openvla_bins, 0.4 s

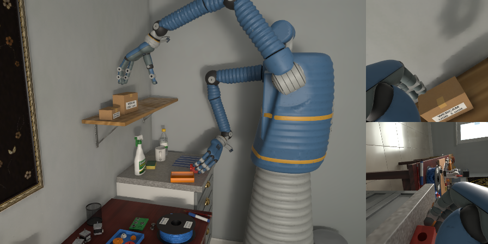R 114 309 2034, -76 62 16, -4 21 -98, 83, tips 26 20 198, 37 129 199, 7 130 199, -22 130 194. L -249 -236 1683, 0 98 21, 96 6 -26, 154, tips 26 17 196, 37 -167 198, 7 -168 200, -22 -169 194. Camera 1637, 0 -98 -21

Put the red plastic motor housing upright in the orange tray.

127 128 128 128 128 128 121 128 135 128 128 123 128 128 123 128 128 122 128 128 128 128 128 128 128 255 128 128 128 128 128 128 128 128 128 128 128 128
